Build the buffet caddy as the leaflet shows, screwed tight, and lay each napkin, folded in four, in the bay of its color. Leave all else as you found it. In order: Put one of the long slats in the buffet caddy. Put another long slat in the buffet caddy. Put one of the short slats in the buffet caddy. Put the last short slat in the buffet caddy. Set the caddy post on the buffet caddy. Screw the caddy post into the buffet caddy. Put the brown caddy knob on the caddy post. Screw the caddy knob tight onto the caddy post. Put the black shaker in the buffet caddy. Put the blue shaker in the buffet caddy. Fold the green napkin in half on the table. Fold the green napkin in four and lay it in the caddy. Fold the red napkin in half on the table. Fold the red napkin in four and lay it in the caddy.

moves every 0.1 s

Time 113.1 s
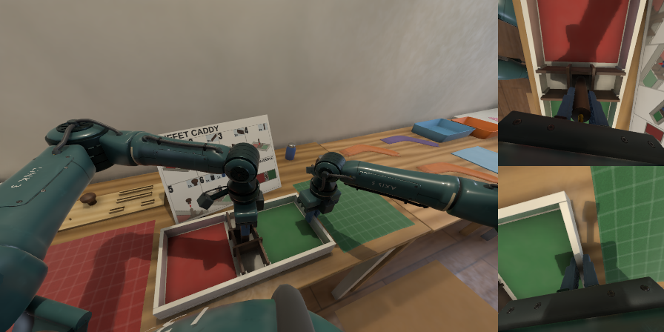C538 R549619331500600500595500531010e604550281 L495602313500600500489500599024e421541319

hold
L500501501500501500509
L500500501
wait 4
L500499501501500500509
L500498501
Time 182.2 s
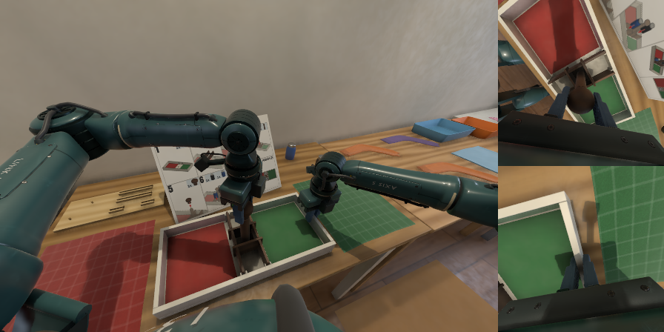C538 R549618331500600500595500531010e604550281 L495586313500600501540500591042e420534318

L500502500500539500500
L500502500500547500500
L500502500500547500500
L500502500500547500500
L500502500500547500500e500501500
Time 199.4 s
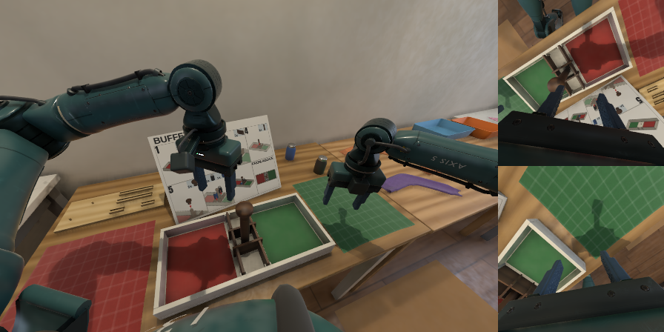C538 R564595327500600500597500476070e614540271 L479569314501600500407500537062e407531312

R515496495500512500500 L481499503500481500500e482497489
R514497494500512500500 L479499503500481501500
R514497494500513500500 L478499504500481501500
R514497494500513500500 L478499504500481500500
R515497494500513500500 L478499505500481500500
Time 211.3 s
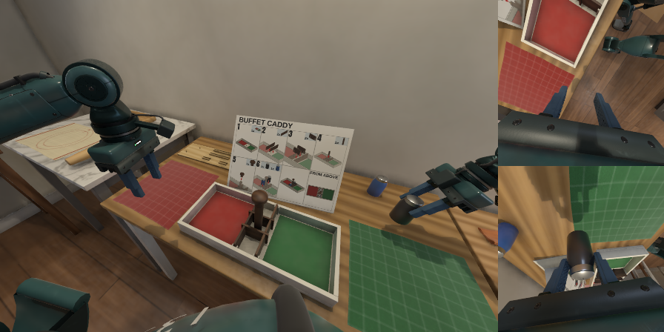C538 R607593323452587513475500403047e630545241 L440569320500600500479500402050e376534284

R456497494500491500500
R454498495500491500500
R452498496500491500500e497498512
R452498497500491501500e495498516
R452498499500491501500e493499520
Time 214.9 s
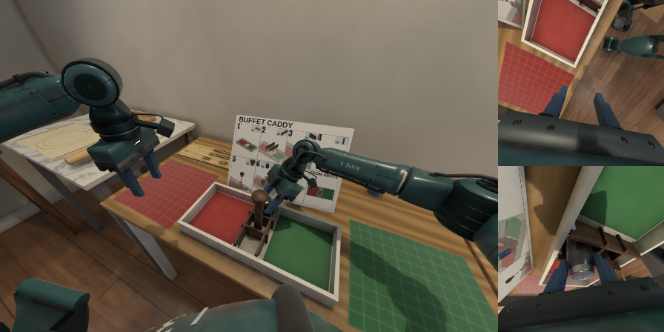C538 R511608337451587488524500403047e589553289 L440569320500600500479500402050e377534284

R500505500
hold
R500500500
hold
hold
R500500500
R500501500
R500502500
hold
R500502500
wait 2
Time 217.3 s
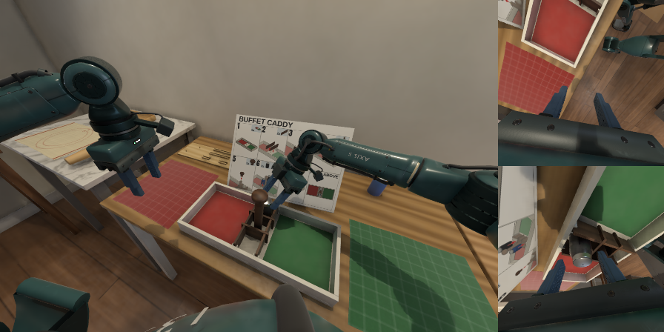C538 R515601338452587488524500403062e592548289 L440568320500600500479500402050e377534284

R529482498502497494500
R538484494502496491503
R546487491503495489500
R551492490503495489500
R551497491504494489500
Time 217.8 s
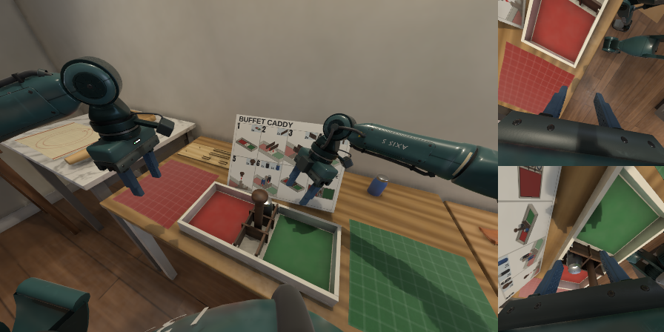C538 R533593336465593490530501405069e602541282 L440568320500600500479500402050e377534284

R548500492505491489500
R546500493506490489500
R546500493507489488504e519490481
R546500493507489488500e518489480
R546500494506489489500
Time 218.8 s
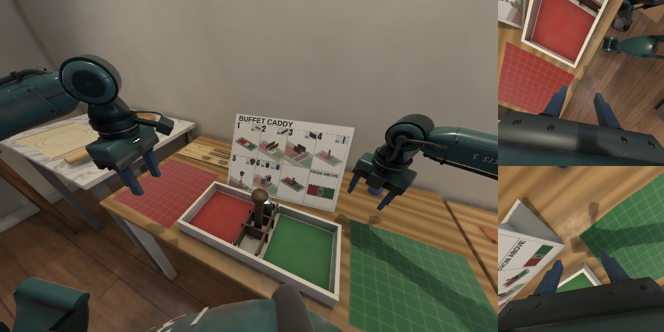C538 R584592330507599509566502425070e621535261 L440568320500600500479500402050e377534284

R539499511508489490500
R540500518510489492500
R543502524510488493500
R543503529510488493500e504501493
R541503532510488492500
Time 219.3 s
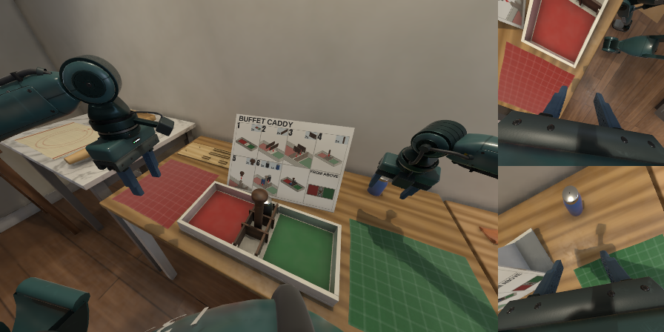C538 R604593339517595526580502440070e624536255 L440568320500600500479500402050e377533284

R536504533511488492500
R529506533510489493500
R522507531507492495500
R515510527504495498500
R510513524503498499500
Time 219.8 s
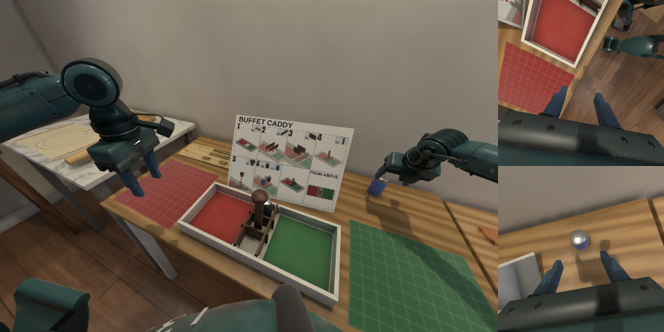C538 R621597356521587544590500456070e623540258 L440569320500600500479500402050e377534284

R508516521
R505513515
R503508509
R502504504
hold
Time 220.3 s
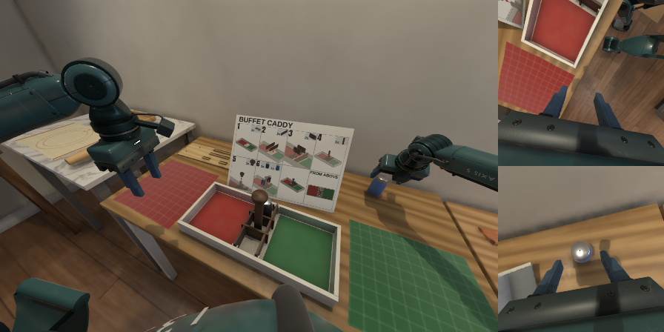C538 R624603363522586545590500456070e619543264 L440569320500600500479500402050e377534284

hold
hold
R500502501
R501505503500500500497
R502510506500500500507
R504514508
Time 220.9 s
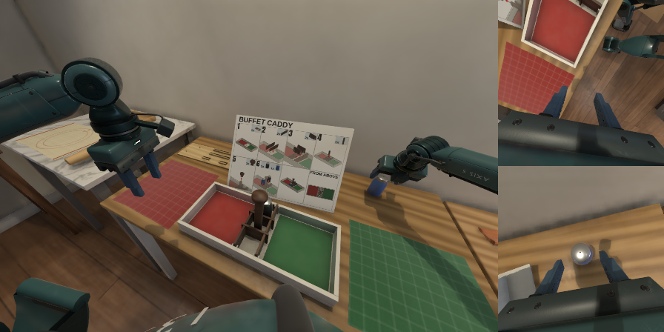C538 R625605365522586546590500456067e618544266 L440569320500600500479500402050e377534284

R504517509
R504516508500500500497
R502512506500500500507
R502507504
hold
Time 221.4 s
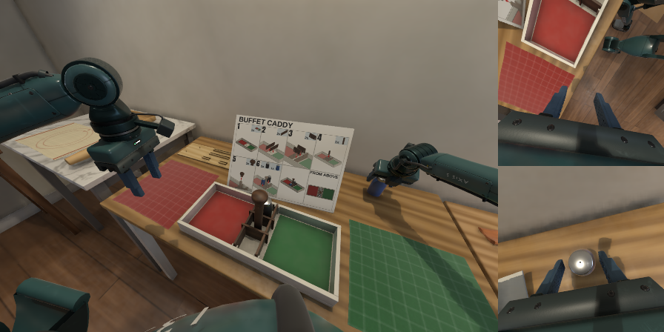C538 R626612368522586546590501456064e615548270 L440569320500600500479500402050e377534284

hold
hold
hold
hold
R500500500500500500493
hold
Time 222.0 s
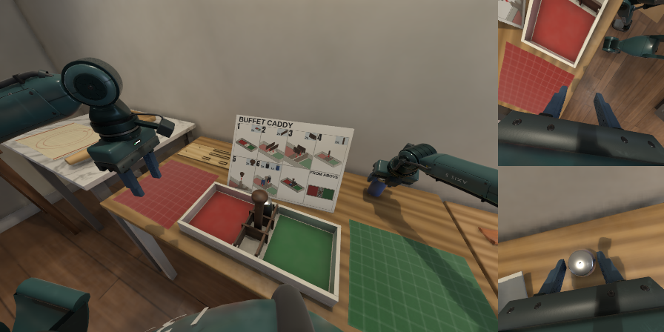C538 R626612368522586546590500456057e615548270 L440569320500600500479500402050e377534284

R500500500500500500493
hold
R500500500500500500493
hold
R500500500500500500493
hold
R500500500500500500493
R500500500500500500504
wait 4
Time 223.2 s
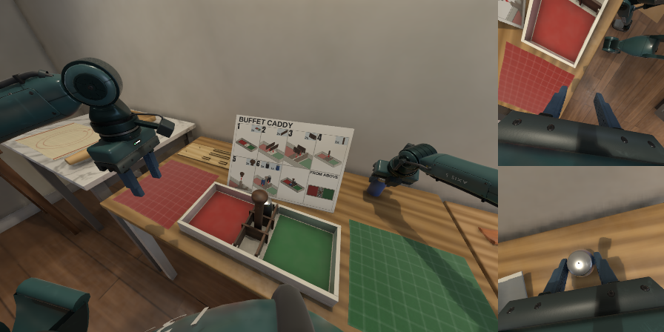C538 R626612368522586546590500456047e615548270 L440569320500600500479500402050e377534284

R500496500
R500491500
R500482499
R498476496
R491472486500499500500
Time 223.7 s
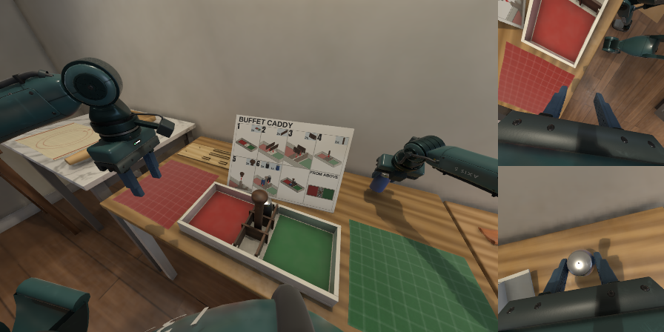C538 R626604367522586546590500456047e616545268 L440569320500600500479500402050e377534284

R485473473500498500500
R480476463500498500500
R477481459499498501500
R476488460499497501500
R475493462500497500500e512494472
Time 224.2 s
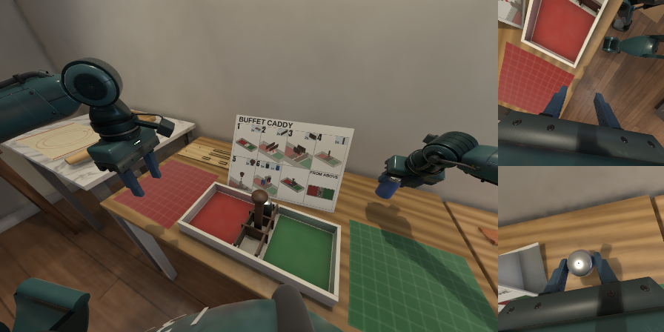C538 R614594348519586547592501460047e626539252 L440569320500600500479500402050e377534284

R473496464500496500500e509495477
R469496465499496500500
R467496466499496501500
R465497466500496501500
R463496468500496500500
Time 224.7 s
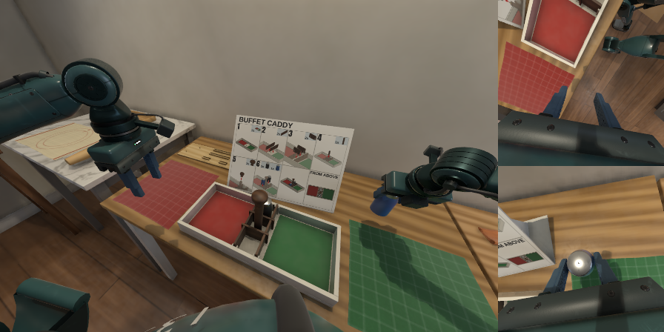C538 R597592329516586548594501467047e630538241 L440569320500600500479500402050e377534284

R461497469500496500500
R461498471500496500500
R461499473499497500500
R460499475499496500500
R460499477500496501500e495495515
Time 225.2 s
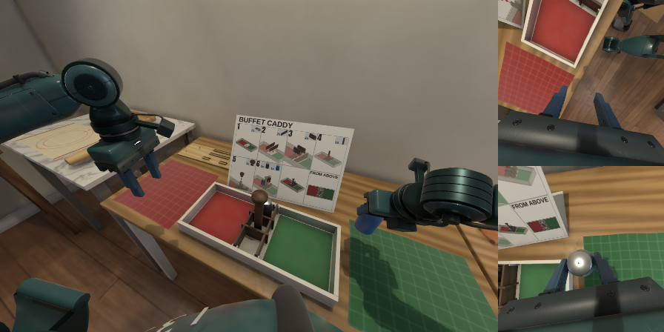C538 R578591316514586548596500473047e629538242 L440569320500600500479500402050e377534284

R461499481500495501500e492494520
R461499484500495500500
R458500486500494500500
R454500488500493500500
R451500491499493500500
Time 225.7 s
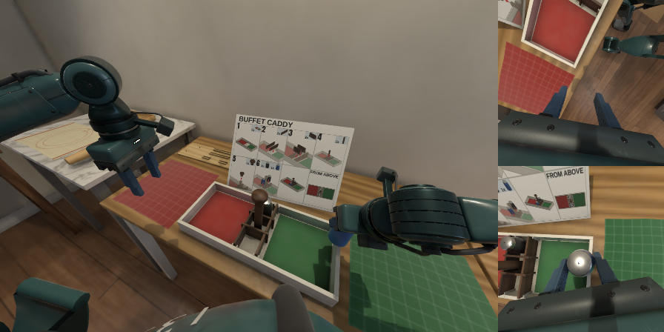C538 R556590308508586550599500483047e623535257 L440568320500600500479500402050e377534284

R449500493500494500500
R448500495500494500500e461495548
R449500496500493501500e458495542
R450499499500493501500
R452500500500493500500
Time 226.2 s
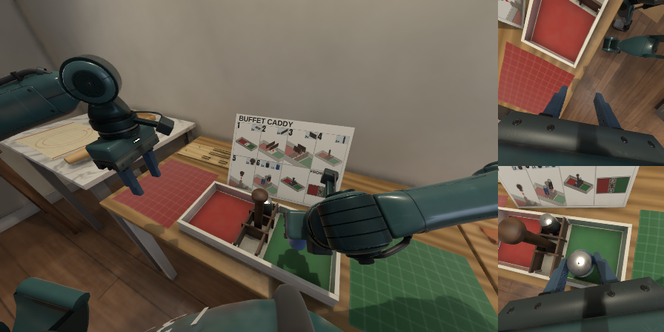C538 R526590306502586550600501496047e602533282 L440568320500600500479500402050e377534284

R457500502500493500500
R462500504500494500500
R468501505500496501500
R472502505
R476503506
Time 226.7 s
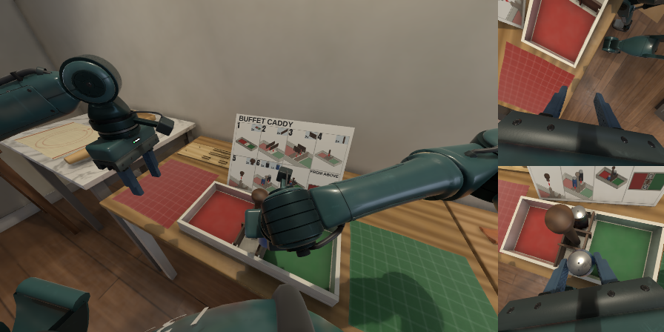C538 R508591308498587550600501503047e584534292 L440568320500600500479500402050e377534284

R478504506
R480505506
R482505506
R487504504
R493502502
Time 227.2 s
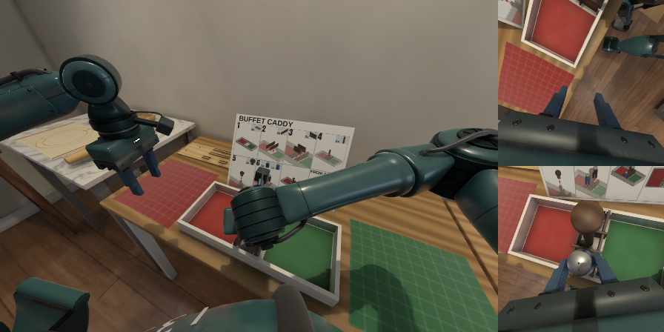C538 R499594311498587550600501503047e574535296 L440568320500600500479500402050e377534284

hold
R500500501
hold
hold
R500501500
R499503500
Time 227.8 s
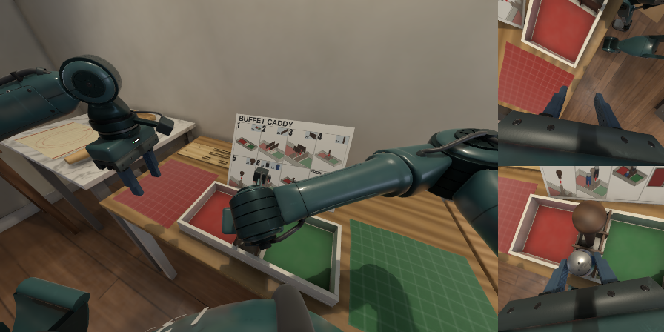C538 R499594311498587550600501503047e574536296 L440568320500600500479500402050e377534284

R499507500
R499511500
R499516500
R499519499500499500500
R500518499
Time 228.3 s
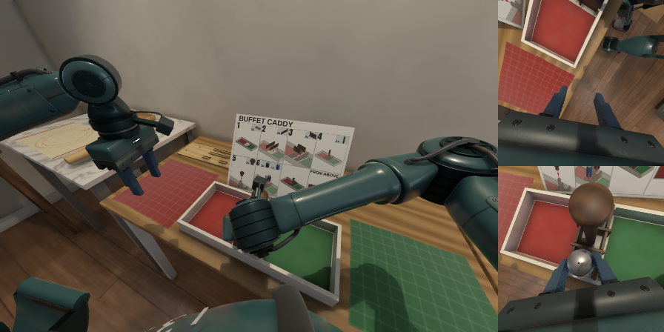C538 R498601311498587550600501503047e573539296 L440568320500600500479500402050e377534284

R500516500
R500513500
R500510500
R500507500
R500506500
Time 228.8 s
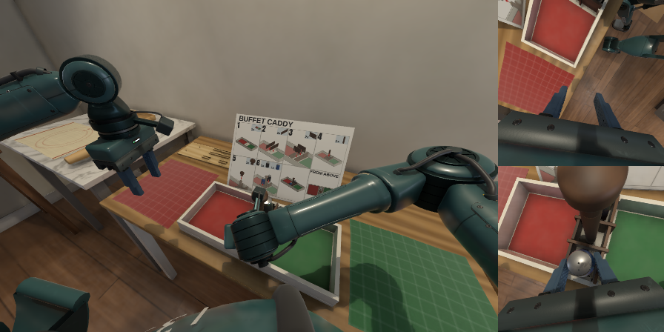C538 R498607311497587550600501504047e572543296 L440568320500600500479500402050e377534284

hold
hold
hold
R500501500500500500515
R500500500
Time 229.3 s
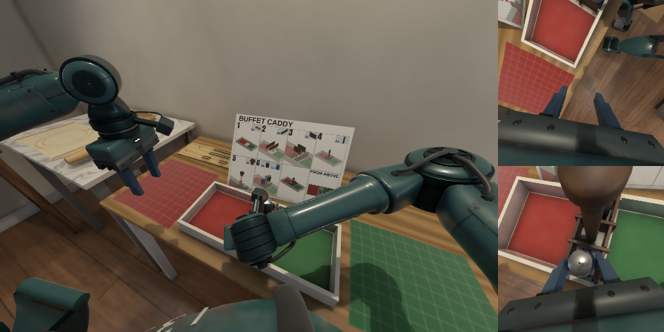C538 R498608311498586550600500504057e572543297 L440568320500600500479500402050e377534284

R501500500
hold
hold
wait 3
R499497498
R498492494
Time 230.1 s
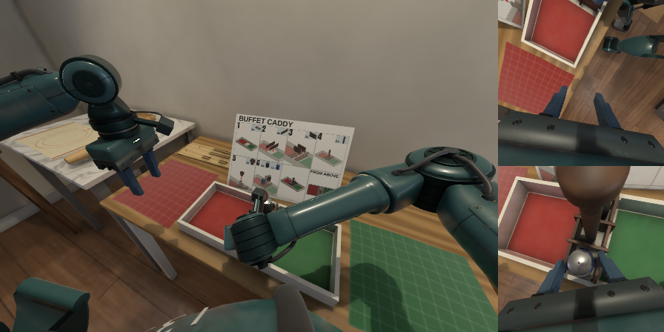C538 R498608311498586550600500504062e572543297 L440568320500600500479500402050e377534284

R498483490
R499477487
R502477487499501500500
R506481490498503500496
R512484492494507501500
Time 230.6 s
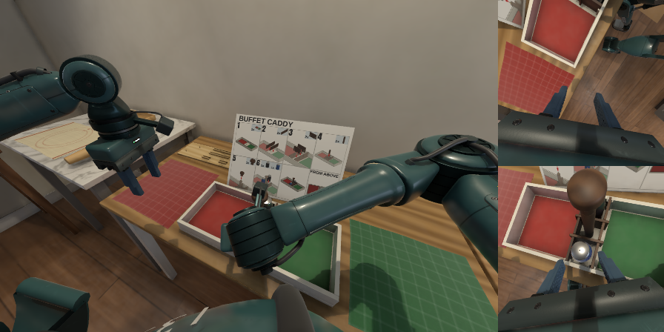C538 R499597305498587549600501502060e572538297 L440568320500600500479500402050e377534284

R518486492491510501495
R523487492490512501500
R528488492489513501496
R530491492489513501500
R531493493490513501497
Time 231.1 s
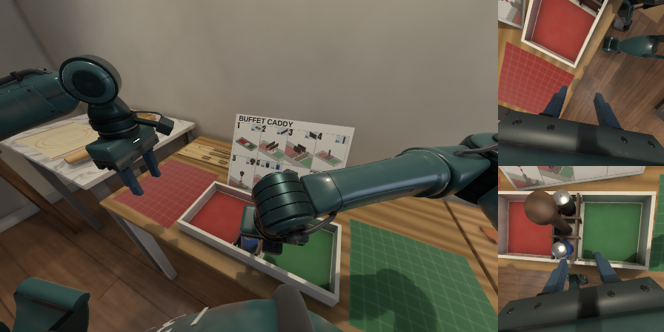C538 R510591301504594534598502483051e584536293 L440568320500600500479500402050e377534284

R531495493490513502500
R531496493491513503500
R531496494492514503500
R532497494492514503496
R534497494492514504500
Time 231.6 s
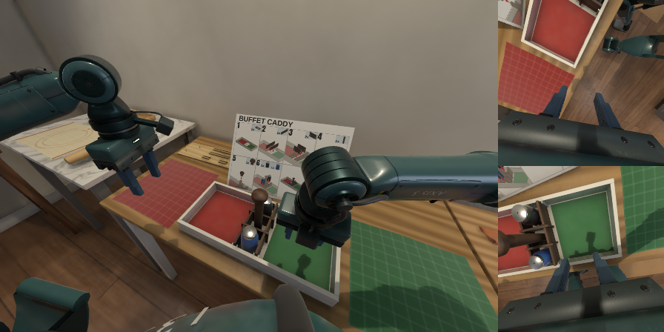C538 R528588297505599515590502456044e601537283 L440568320500600500479500402050e377534284

R535497494493514504500
R536498494493514503500
R535499494492513503497
R527499495494510503500
R518500497497507502500
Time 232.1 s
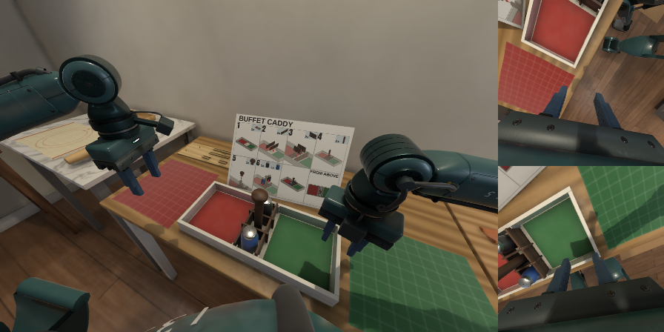C538 R546587294500600502577501436041e617540268 L440568320500600500479500402050e377534284

R508500499
hold
R500500500
hold
R500500500499500500500 B500500499
R500500500 B498498492
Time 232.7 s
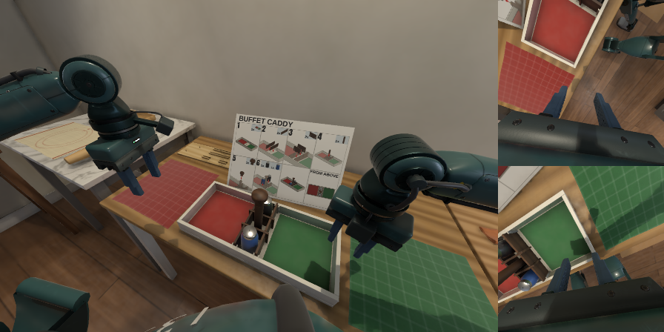C538 R548587293499600500575501434041e618540266 L440568320500600500479500402050e377534284

B495494478
B491490462
B488487448
B485484438
B483483431
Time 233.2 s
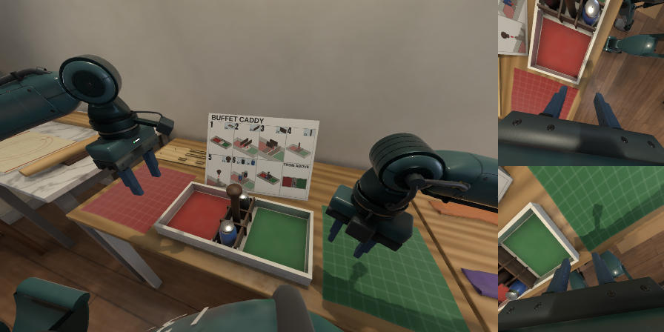C538 R548587293500600500575500434041e618540265 L440568320500600500479500402050e377534284

B482482428
B483483429
B485484434
B487486443
B489488455
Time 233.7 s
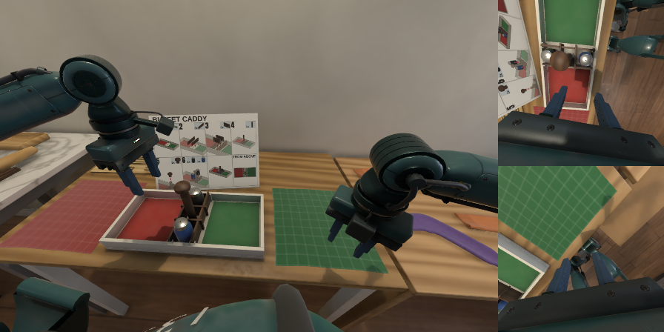C538 R548587293499600500575501434041e618540265 L440568320500600500479500402050e377534285

B493492470
B497497486
hold
hold
hold
